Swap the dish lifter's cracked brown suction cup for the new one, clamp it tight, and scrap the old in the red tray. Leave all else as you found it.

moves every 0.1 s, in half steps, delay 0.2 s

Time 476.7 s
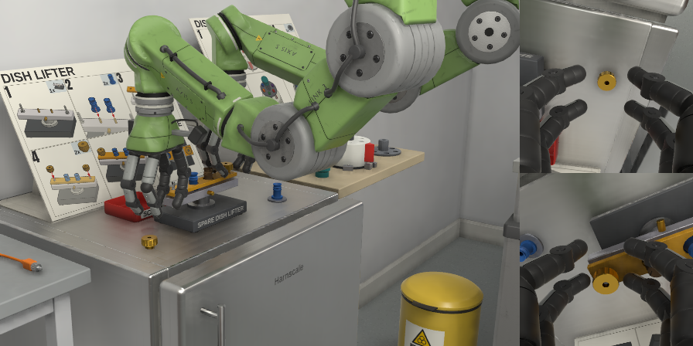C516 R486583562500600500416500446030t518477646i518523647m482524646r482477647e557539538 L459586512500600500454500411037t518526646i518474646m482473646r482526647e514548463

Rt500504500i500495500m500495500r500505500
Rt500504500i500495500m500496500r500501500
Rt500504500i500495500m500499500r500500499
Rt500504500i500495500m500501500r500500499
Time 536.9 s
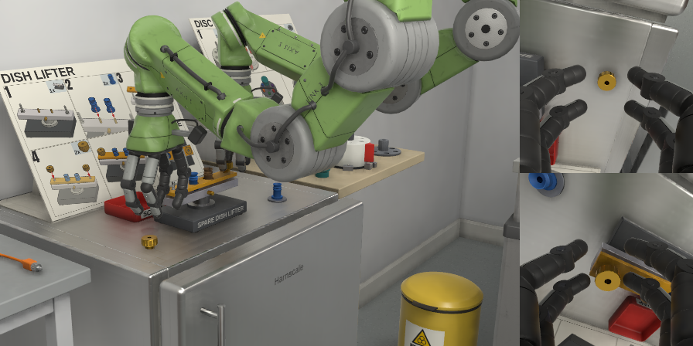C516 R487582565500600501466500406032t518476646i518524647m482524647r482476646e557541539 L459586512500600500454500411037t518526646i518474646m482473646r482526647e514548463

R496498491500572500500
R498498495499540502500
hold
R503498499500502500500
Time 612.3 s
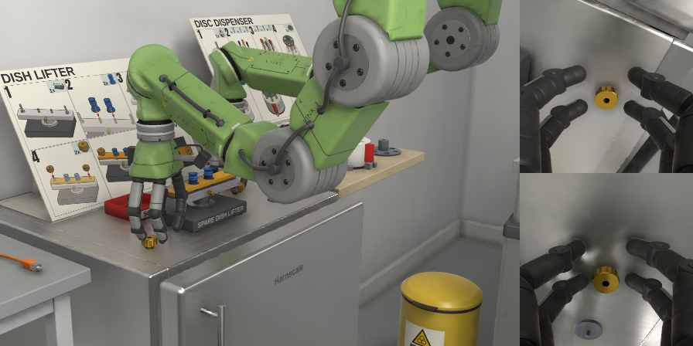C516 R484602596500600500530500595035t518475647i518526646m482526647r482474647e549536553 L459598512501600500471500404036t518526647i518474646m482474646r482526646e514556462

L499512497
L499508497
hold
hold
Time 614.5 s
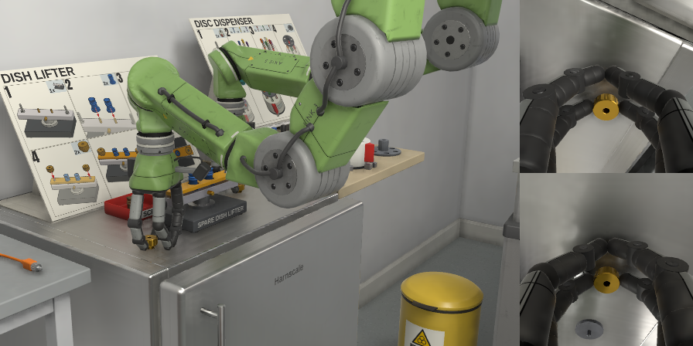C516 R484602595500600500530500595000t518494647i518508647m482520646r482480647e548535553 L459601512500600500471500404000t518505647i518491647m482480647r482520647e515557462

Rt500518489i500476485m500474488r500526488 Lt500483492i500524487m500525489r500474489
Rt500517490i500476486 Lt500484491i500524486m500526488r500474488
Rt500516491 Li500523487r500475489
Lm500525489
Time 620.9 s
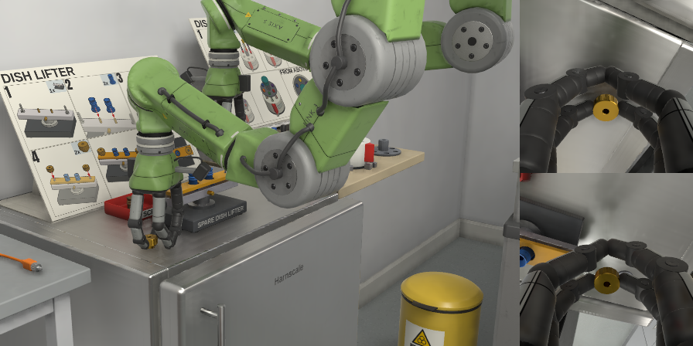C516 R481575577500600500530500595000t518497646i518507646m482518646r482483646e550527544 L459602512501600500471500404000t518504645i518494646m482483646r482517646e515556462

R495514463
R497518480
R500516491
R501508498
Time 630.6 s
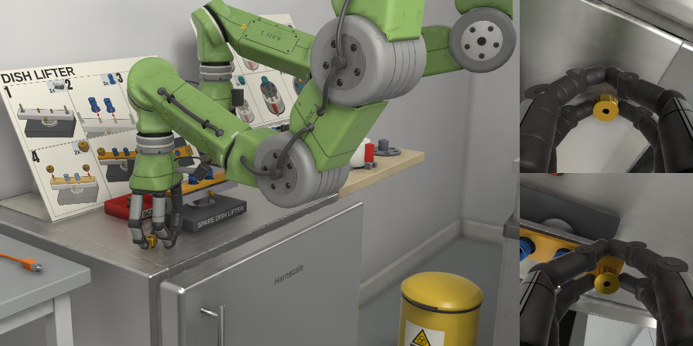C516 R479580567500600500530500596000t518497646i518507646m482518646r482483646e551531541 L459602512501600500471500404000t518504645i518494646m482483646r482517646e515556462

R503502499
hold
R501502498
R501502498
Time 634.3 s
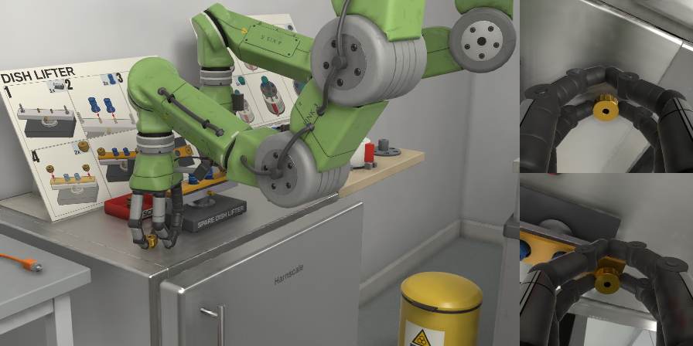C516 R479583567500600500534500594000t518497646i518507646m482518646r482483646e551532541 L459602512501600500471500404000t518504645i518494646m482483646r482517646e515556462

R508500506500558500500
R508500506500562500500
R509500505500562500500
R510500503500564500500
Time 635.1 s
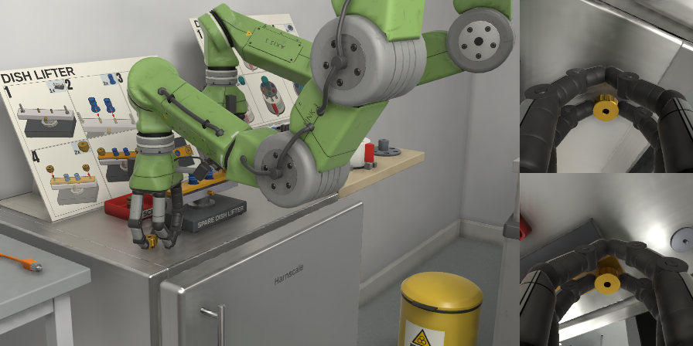C516 R482583570500600500594501534000t518497646i518507646m482518646r482483646e552536542 L459602512500600500471500404000t518504645i518494646m482483646r482517646e515556462

R512502499500564500500
R513500498500564500500
R513500498500562500500
R511500497500562500500
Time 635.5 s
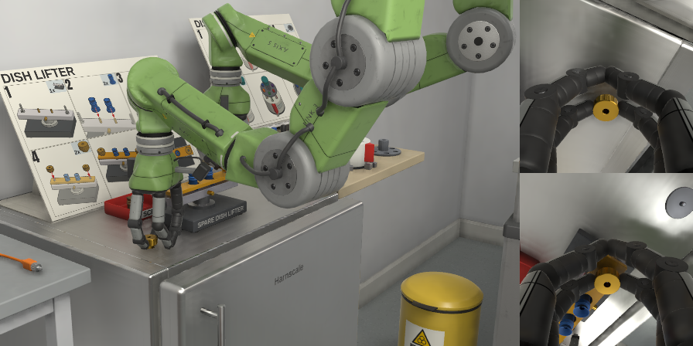C516 R484583570500600500599500487000t518497646i518507646m482518646r482483646e553539542 L459602512501600500471500404000t518504645i518494646m482483646r482517646e515556462

R512502495500562500500
R512500495501562498500
R510500494501562498500
R508500493500562500500
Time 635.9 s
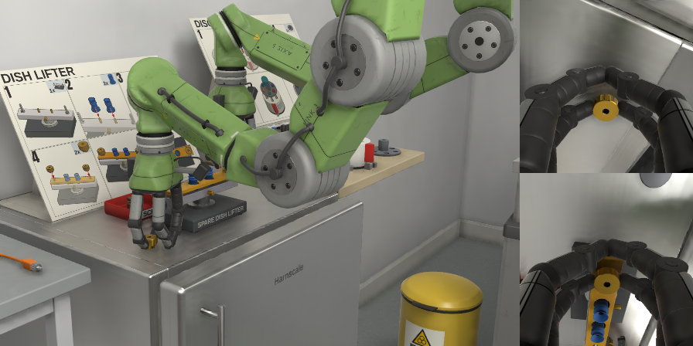C516 R486583570500600500582500443000t518497646i518507646m482517646r482483646e555541541 L459602512501600500471500404000t518504645i518494646m482483646r482517646e515556462

R509500491500562500500
R507500490500564500500
R505500491500564500500e501502498
R503500490500562500500
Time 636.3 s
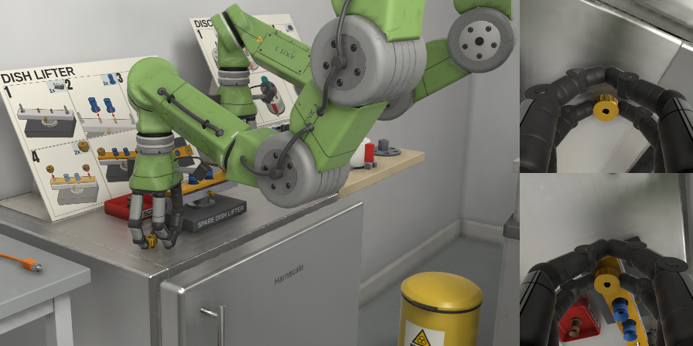C516 R487583568500600500542500409000t518497646i518507646m482518646r482483646e556544540 L459602512501600500471500404000t518504645i518494646m482483646r482517646e515556462

R503500490500562500500e501496498 Le499500502
R501500489500562500500
R499500488500562500500
R498500490500562500500e496498498 Le499502502
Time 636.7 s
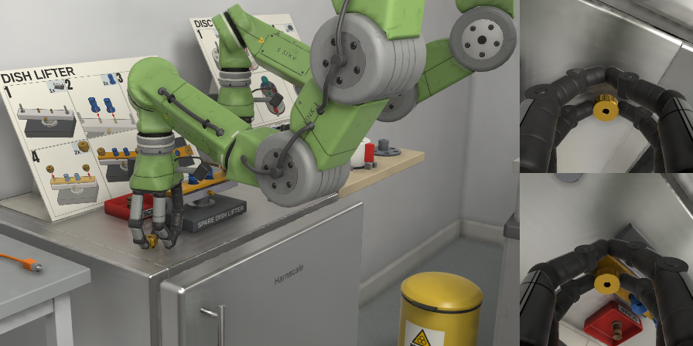C516 R488583566500600501502501400000t518497646i518507646m482518646r482483646e557544539 L459601512500600500471501404000t518504645i518494646m482483646r482517646e515556462

R498500490498562499500
R497498489500564500500e496498498
R496498491500564500500
R496500491500562500500e496496498 Le500500500
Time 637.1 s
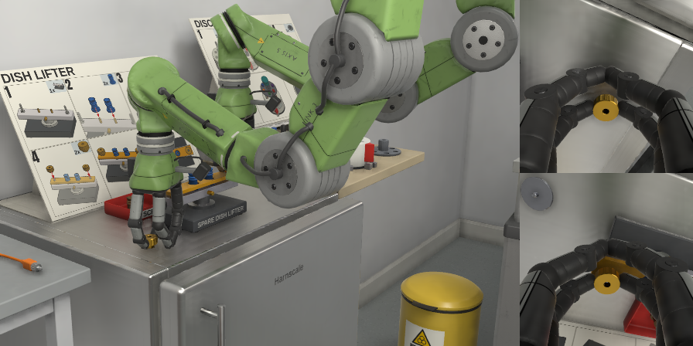C516 R487583564500600501456501410000t518497646i518507646m482518646r482483646e556544539 L459601512500600500471500404000t518504645i518494646m482483646r482517646e515557462

R496500491500560500500
R495500493500552500500
R497500494499540502500
R500498496499522502500
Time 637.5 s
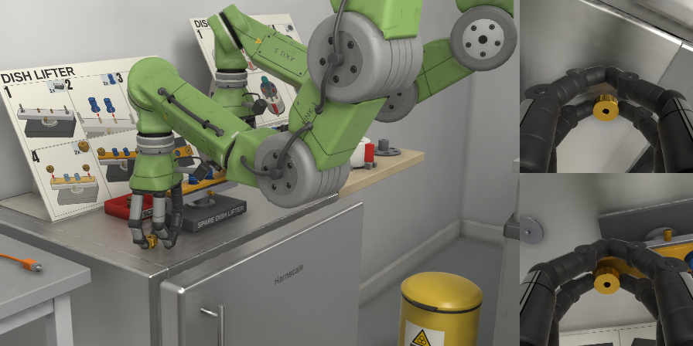C516 R486583563501600501422501438000t518497646i518507646m482517646r482483646e556544539 L459602512500600500471500404000t518504645i518494646m482483646r482517646e515557462

R501500498
hold
R501498498500500500500
hold
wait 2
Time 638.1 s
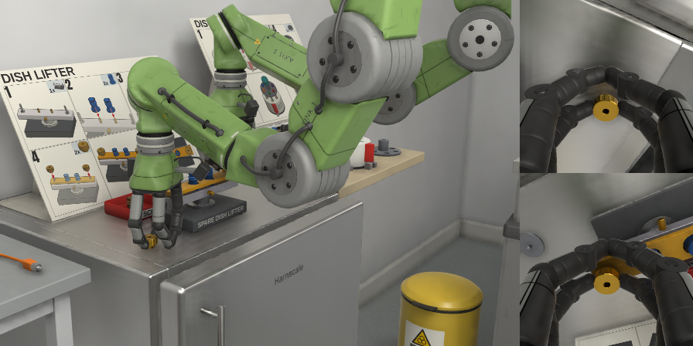C516 R486583562500600500416500446000t518497646i518507646m482517646r482483646e555544539 L459602512501600500471500404000t518504645i518494646m482483646r482517646e515557462

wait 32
Rm500476489
Rt500509494i500484491m500482492r500518492
Rt500493499i500502498m500495498r500505498
Rt500481501i500515501m500505501r500495501
Rt500481502i500518502m500507501r500494501
Rm500507501r500494501
R503500499t500495500
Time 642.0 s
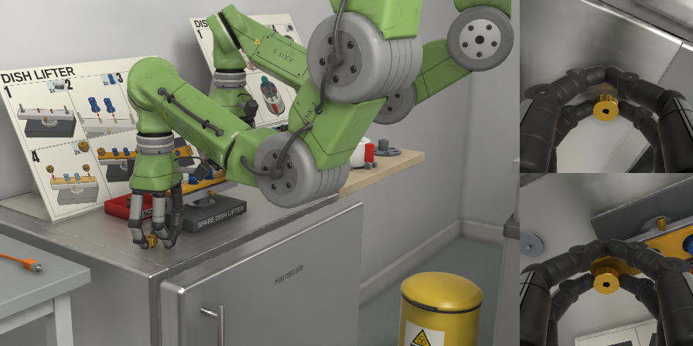C516 R486583562500600500416500446012t518485646i518513645m482519646r482480646e555544539 L459602512501600500471500404000t518504645i518494646m482483646r482517646e515557462

Ri500503500m500501500r500498500
hold
hold
R503498499500496500500r500501500
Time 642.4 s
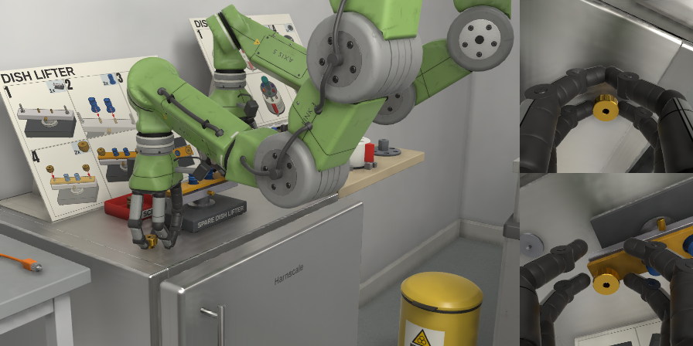C516 R486583562500600500416500446032t518476646i518524647m482525647r482475647e555544538 L459602512501600500471500404000t518504645i518494646m482483646r482517646e515557462

R504498502500474500500
R509500505500448500500
R511500508500420500500e509482500 Le499502502
R511500513500400500500
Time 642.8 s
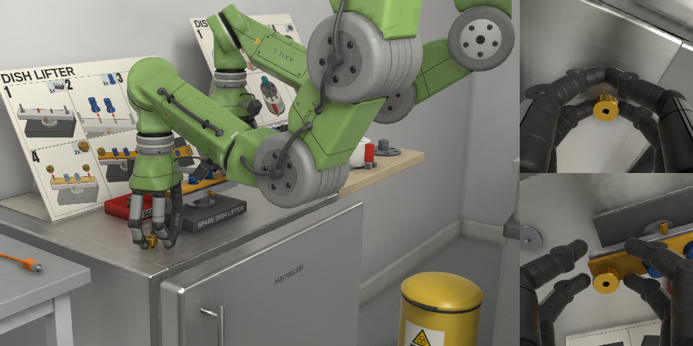C516 R486583563500600500428500430032t518476646i518524647m482524647r482476647e556544539 L459602512501600500471500404000t518504645i518494646m482483646r482517646e515557462

R509498514500392500500
R505498516500390500500
R500498516502388501500
R500498513502388501500
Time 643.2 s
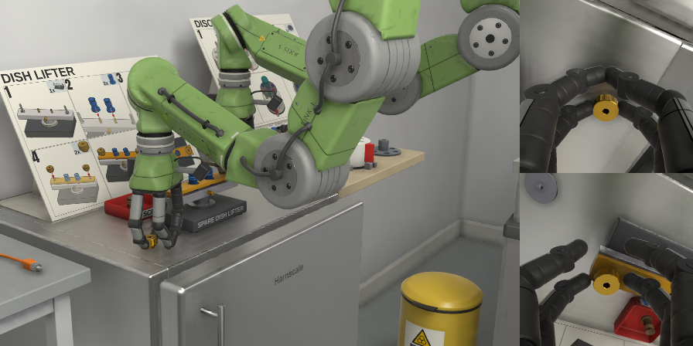C516 R488583566500600500498500400032t518476646i518524647m482524647r482476647e558539539 L459602512501600500471500404000t518504645i518494646m482483646r482517646e515557462

R495498513500390500500
R491498513500390500500
R488498509500388500500
R487498507502388501500
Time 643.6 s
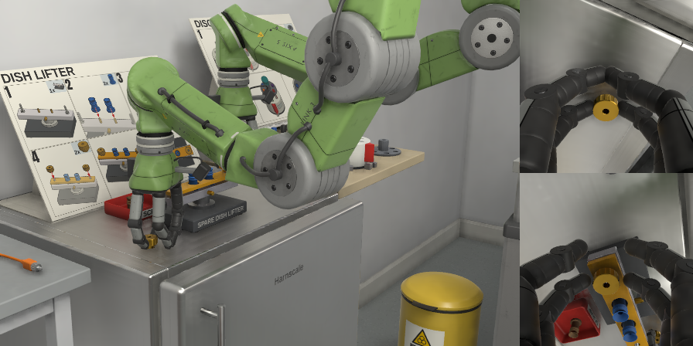C516 R486583569500600500573500432032t518476646i518524647m482524647r482476647e556535540 L459602512501600500471500404000t518504645i518494646m482483646r482517646e515557462

R485498503502390501500
R485498499500390500500
R485498494500388500500
R487498491499388502500
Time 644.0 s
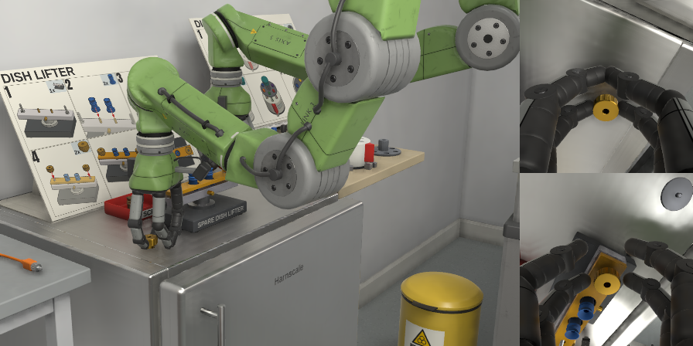C516 R483583570501600500600499508032t518476646i518524647m482524647r482476647e553531541 L459602512501600500471500404000t518504645i518494646m482483646r482517646e515557462

R490498490499390502500e494476499 Le499502502
R491498491500392500500
R494498490502406501500
R496498491499426502500
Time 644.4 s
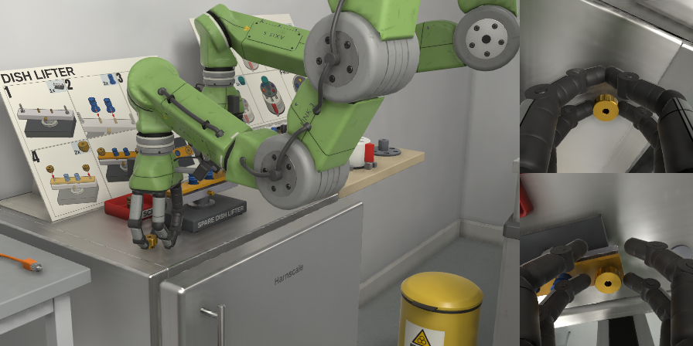C516 R480583568501600500561500579032t518476646i518524647m482524647r482476647e552526541 L459601512500600500471501404000t518504645i518494646m482483646r482517646e515557462

R499498493500458500500
R501498498500484500500
hold
hold
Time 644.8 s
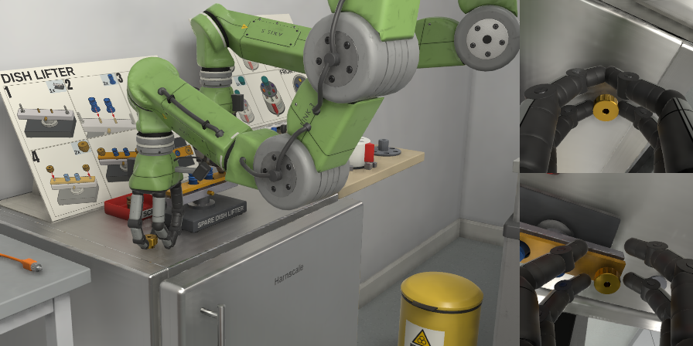C516 R479583567500600500529500596032t518476646i518524647m482524647r482476647e552525541 L459602512501600500471501404000t518504645i518494646m482483646r482517646e515557462

hold
Rt500502500i500497500m500497500r500503500
Rt500505500i500495500m500495500r500505500
Ri500495500r500505500
Rt500504500i500495500m500495500r500506500
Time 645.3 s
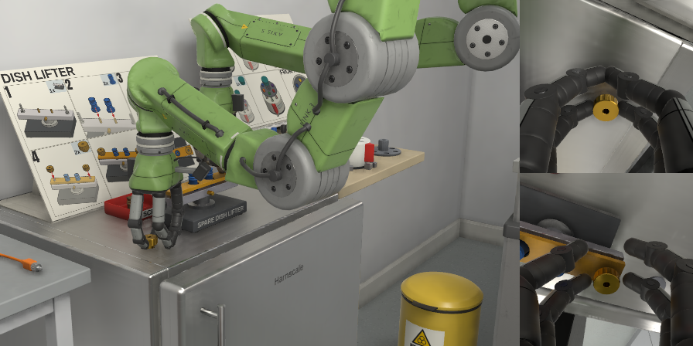C516 R479583567500600500529500596028t518478646i518522647m482522647r482478647e552525541 L459602512501600500471500404000t518504645i518494646m482483646r482517646e515557462

Rt500504500i500495500m500495500r500506500
Rt500504500i500495500m500495500r500501500
Rt500504500i500495500m500500499r500500499
Rt500504500i500495500m500500499
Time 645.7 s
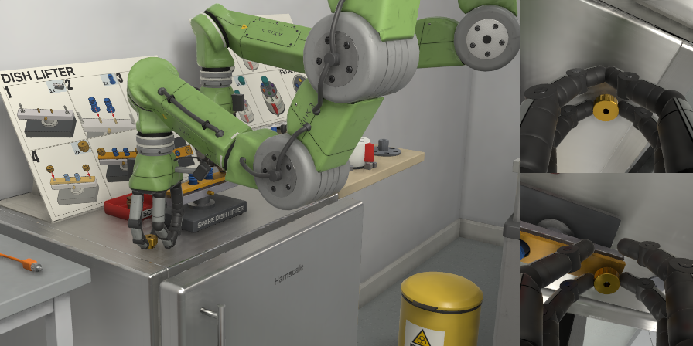C516 R479583567500600500529500596017t518484646i518516647m482519647r482481648e552525541 L459602512501600500471501404000t518504645i518494646m482483646r482517646e515557462

Rt500504500i500495500
R501498498t500504500i500495500
Rt500504500i500495500
Rt500504500i500494500
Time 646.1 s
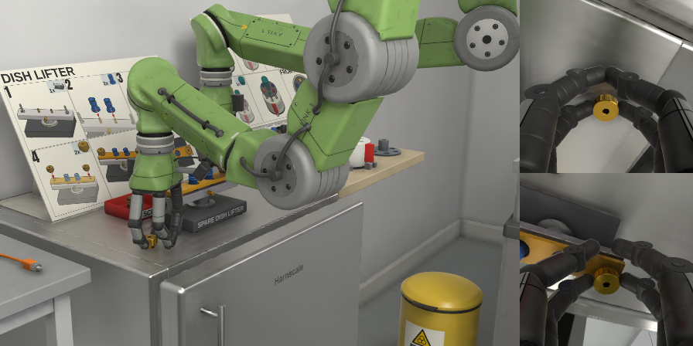C516 R479583567500600500529500596006t518489646i518511647m482520646r482480647e552525541 L459602512501600500471500404000t518504645i518494646m482483646r482517646e515557462

Rt500504500i500495500
Rt500504500m500500501
Rt500501499i500497498m500498499r500503499
Rt500506496i500489494m500489496r500511496
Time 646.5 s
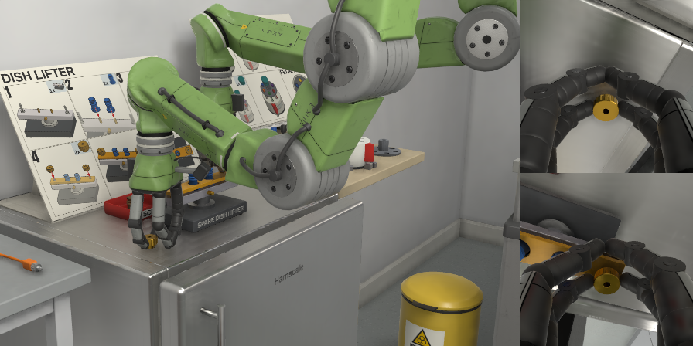C516 R479583567500600500529500596000t518493646i518505646m482519646r482481646e551525541 L459602512501600500471500404000t518504645i518494646m482483646r482517646e515557462

Rt500512493i500480489m500480492r500520492
Rt500517491i500475485m500474488r500526488
Rt500516492m500475489
Rr500525489
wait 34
R503498499500504500500
R504498502500520500500
R503498506500538500500
R505498507500558500500
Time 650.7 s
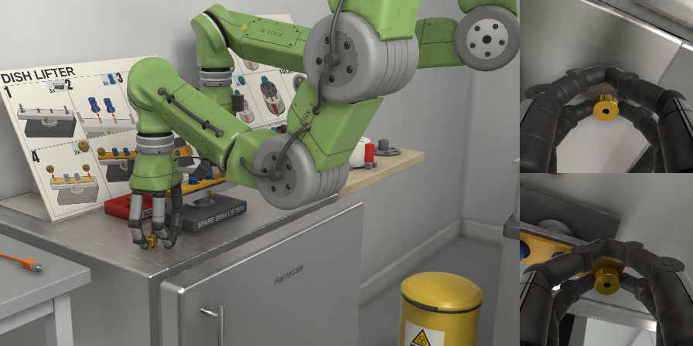C516 R479583567500600500532500595000t518494645i518504646m482518646r482483646e552525541 L459602512501600500471500404000t518504645i518494646m482483646r482517646e515557462

R507498508502572501500
R510498507502576501500
R511498508500576500500
R512498507500576500500
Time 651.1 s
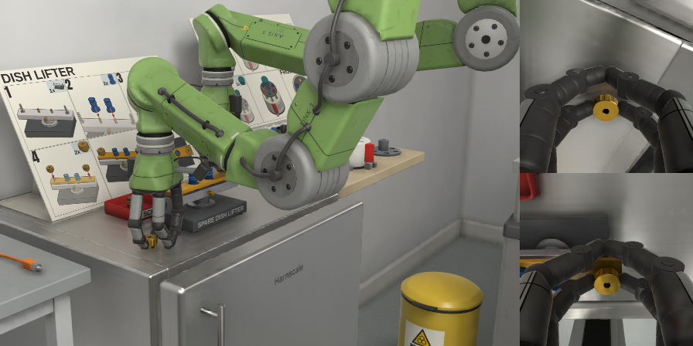C516 R480583569500600500571500571000t518494645i518504646m482518646r482483646e552528541 L459602512501600500471500404000t518504645i518494646m482483646r482517646e515557462

R513498505500578500500
R515498501500578500500
R513498500500576500500
R514498499500576500500
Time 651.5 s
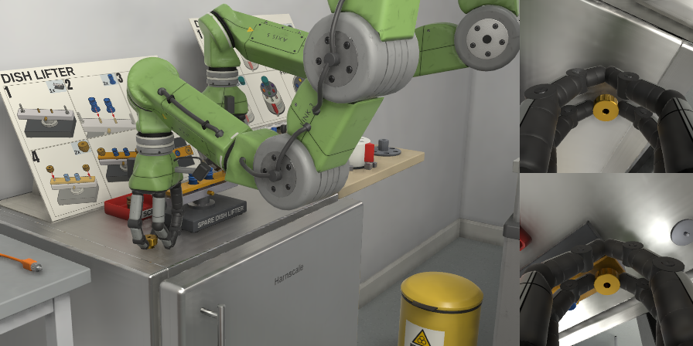C516 R482583570500600500598500520000t518494645i518504646m482518646r482483646e554531541 L459602512501600500471501404000t518504645i518494646m482483646r482517646e515557462

R513498498500576500500
R512498495500578500500
R513498493500578500500
R511498492500578500500
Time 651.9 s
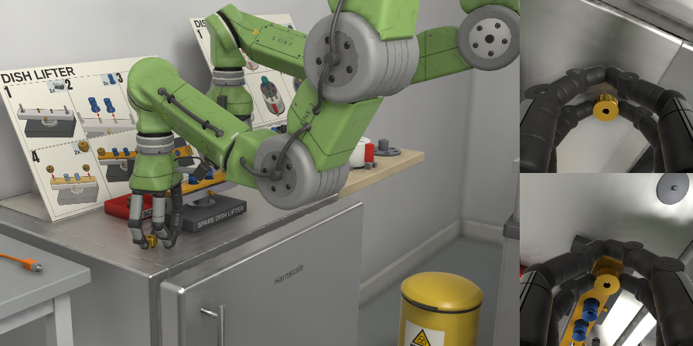C516 R485583570500600500593501464000t518494645i518504646m482518646r482483646e556534541 L459602512501600500471500404000t518504645i518494646m482483646r482517646e515557462

R510498490498578499500
R508498489498576499500
R508498489500576500500
R507496488500576500500
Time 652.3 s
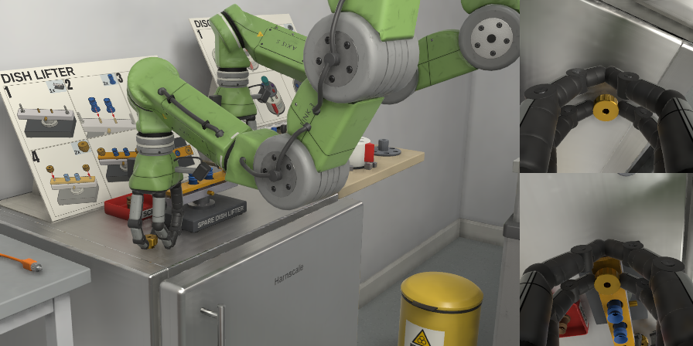C516 R487583569500600500557500418000t518494645i518504646m482518646r482483646e557537540 L459602512501600500471500404000t518504645i518494646m482483646r482517646e515557462

R503498486500578500500
R500498487500578500500e499506497
R500498487500576500500
R498500487500576500500
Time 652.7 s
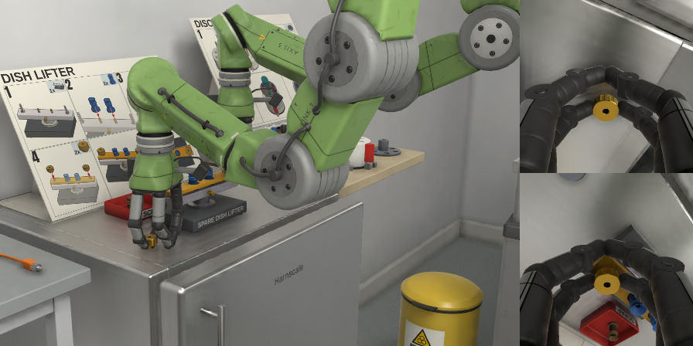C516 R488583566500600501503501400000t518494645i518504646m482518646r482483646e558540539 L459602512501600500471500404000t518504645i518494646m482483646r482517646e515557462

R495500488500578500500
R495498488499576502500
R494498490499574502500
R493498492500564500500
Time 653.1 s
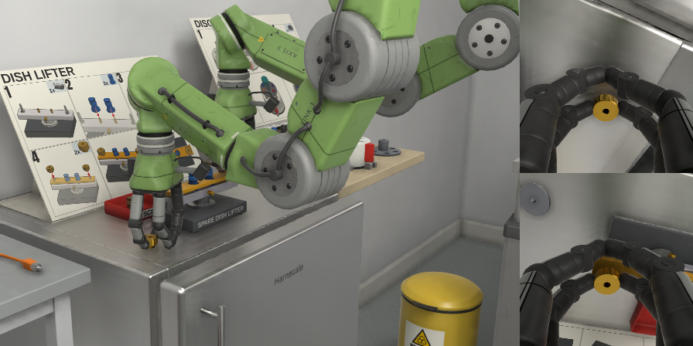C516 R487583564500600501442500419000t518494645i518504646m482518646r482483646e557542538 L459602512500600500471500404000t518504645i518494646m482483646r482517646e515557462

R494498494500550500500
R497498496500528500500
hold
hold
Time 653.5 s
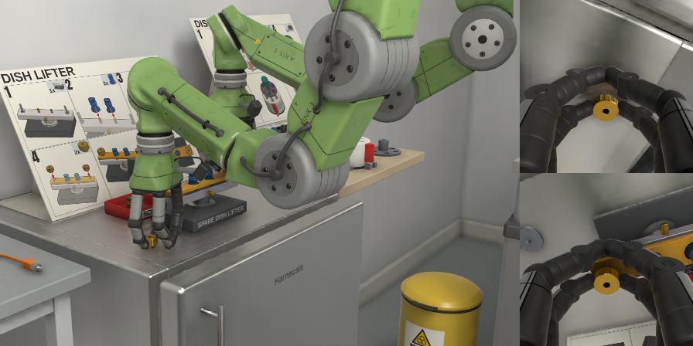C516 R486583563500600500417500445000t518494645i518504646m482517646r482483646e555544538 L459602512500600500471500404000t518504645i518494646m482483646r482517646e515557462

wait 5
Rt500512493i500480488m500478490r500522490
Rt500501498i500495496m500489496r500511496
Rt500487501i500513500m500502500r500498500
Rt500483501i500520501m500507500r500494500
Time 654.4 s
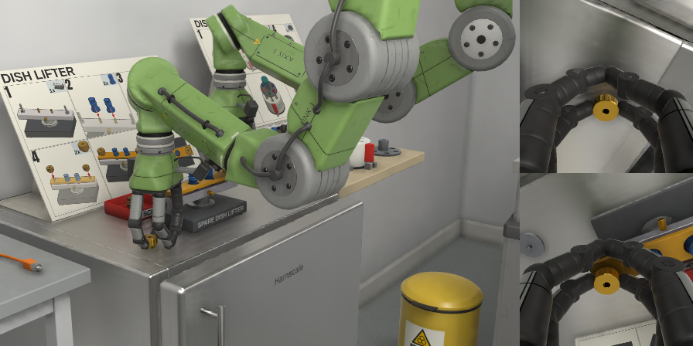C516 R486583562500600500416501446000t518494645i518504646m482517646r482483646e555544538 L459602512501600500471500404000t518504645i518494646m482483646r482517646e515557462

Rt500485502m500507501r500493501
Rm500506501
Rm500502500r500497500
Rr500500499
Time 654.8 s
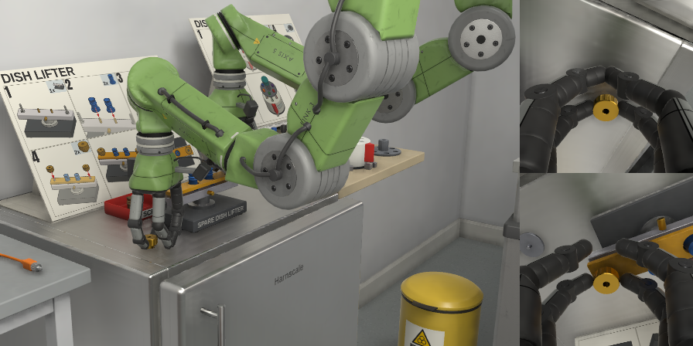C516 R486583563500600500416501446028t518477646i518521646m482523646r482477647e555544538 L459602512501600500471500404000t518504645i518494646m482483646r482517646e515557462

Rr500501500
hold
R504500500500486500500
R507500504500458500500
R510498507500430500500
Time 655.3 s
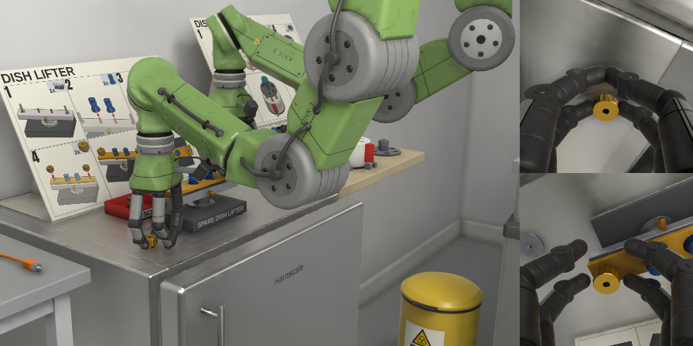C516 R486583563500600500418500442032t518476647i518524646m482524646r482476647e556544538 L459602512501600500471500404000t518504645i518494646m482483646r482517646e515557462

R510498510500406500500
R511498513500394500500
R509498514500390500500
R503498515500390500500
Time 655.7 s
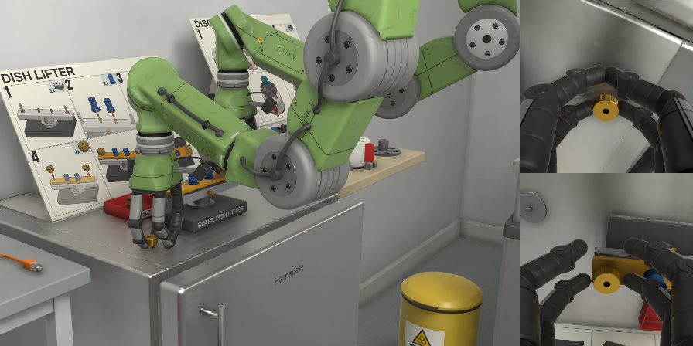C516 R488583565500600500470500405032t518476647i518524646m482524646r482476647e558541539 L459602512501600500471500404000t518504645i518494646m482483646r482517646e515557462

R500498516500388500500
R499500515500388500500
R495500513500388500500
R490498510502390501500
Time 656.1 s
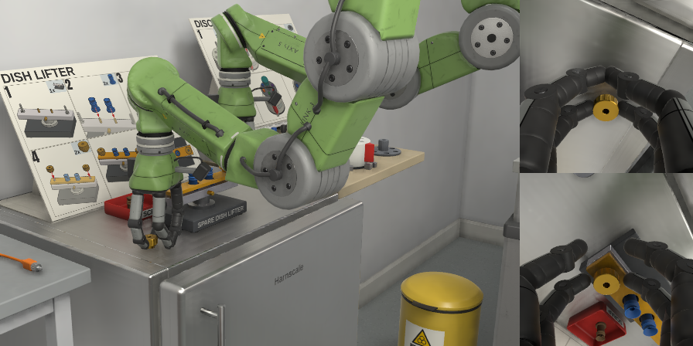C516 R488583568500600500551500414032t518476647i518524646m482524646r482476647e557537540 L459602512501600500471500404000t518504645i518494646m482483646r482517646e515557462

R486498509502390501500
R486498506500390500500
R486498501500390500500
R485498499499388502500
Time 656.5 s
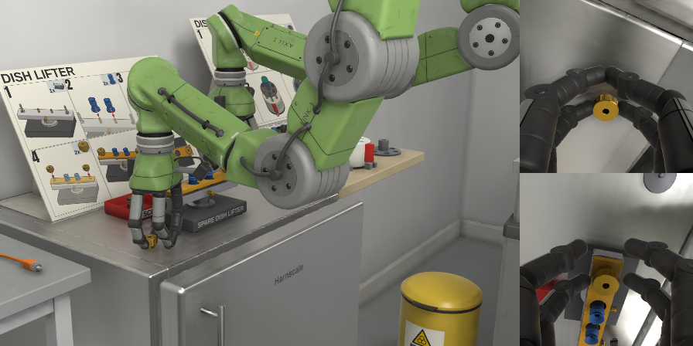C516 R485583571501600500598499479032t518476647i518524646m482524646r482476647e555533541 L459602512501600500471500404000t518504645i518494646m482483646r482517646e515557462

R485498494499388502500
R487496491500390500500
R489496487502390501500e493474496 Le498500504
R491498486501400503500
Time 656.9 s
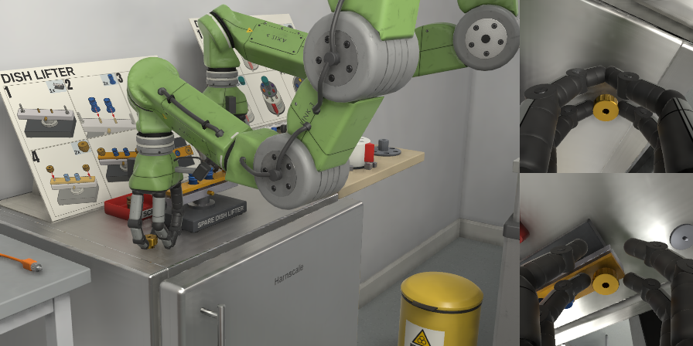C516 R481583570501600500581500559032t518476647i518524646m482524646r482476647e552529541 L459602512501600500471500404000t518504645i518494646m482483646r482517646e515557462

R496500486499418502500
R498500490500444500500
R500498496500474500500
hold
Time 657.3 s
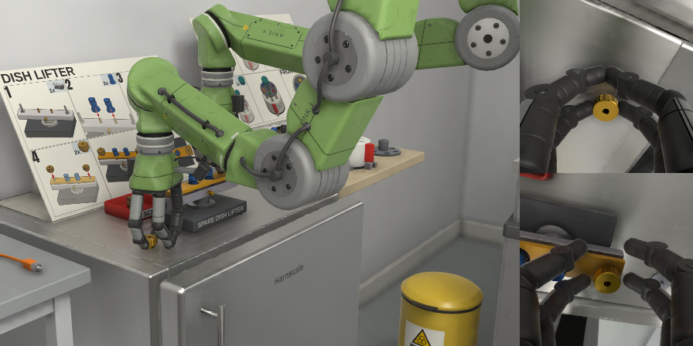C516 R479583567500600500532500595032t518476647i518524646m482524646r482476647e552525541 L459602512501600500471501404000t518504645i518494646m482483646r482517646e515557462

hold
hold
Rt500502500i500499501r500502500
R503500499t500506500i500495501m500496501r500506500
Ri500495500
